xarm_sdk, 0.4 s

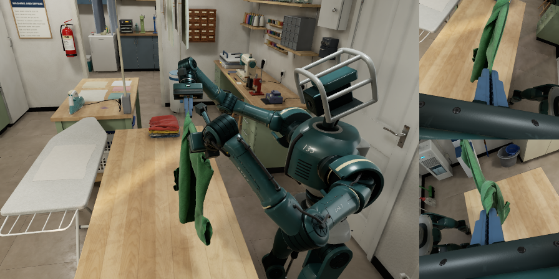R 513 -147 1384, 6 72 -69, 99 -10 -2, 2. L 502 100 1373, 10 -76 -64, -99 -13 0, 2. Base. Camera 622 845 1790, -17 -87 -46, -98 18 2
right.set_servo_cartesian([513.3, -146.6, 1384.5, -178.4, -46.3, 83.0])
right.set_gripper_position(19)
left.set_servo_cartesian([501.7, 100.1, 1372.7, -179.7, -50.0, -82.8])
left.set_gripper_position(19)
base.move(0.0, 0.0, 0.0)

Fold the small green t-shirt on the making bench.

right.set_servo_cartesian([510.8, -153.0, 1379.0, -179.7, -45.8, 85.9])
right.set_gripper_position(0)
left.set_servo_cartesian([504.1, 109.1, 1378.5, -179.9, -48.2, -83.8])
left.set_gripper_position(1)
base.move(0.0, 0.1, 0.0)
